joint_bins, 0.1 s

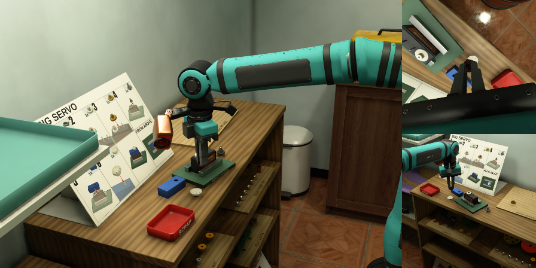R joints 9 -8 108 0 79 -46, 569 -81 104, 0 -1 -100, -61 79 -1, 9. Camera 332 997 688, 19 -89 -42, -98 -19 -4

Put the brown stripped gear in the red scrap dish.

121 128 129 129 127 149 1
